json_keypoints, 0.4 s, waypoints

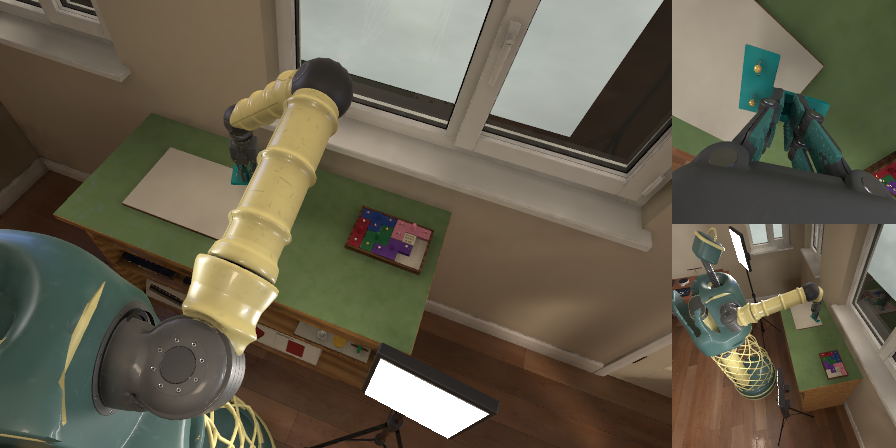R 811 -68 127, 1 0 -100, 12 -99 0, 12. Base. Camera -86 -411 1200, 57 3 -82, 13 -99 6
{"arm": {"points": [810.2, -68.1, 247.3, 809.2, -52.4, 127.2, 812.9, -84.0, 127.3]}, "base": [0.0, 0.0, 0.000]}

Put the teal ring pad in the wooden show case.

{"arm": {"points": [770.5, -219.0, 247.3, 766.9, -209.7, 127.3, 775.2, -227.9, 127.3]}}
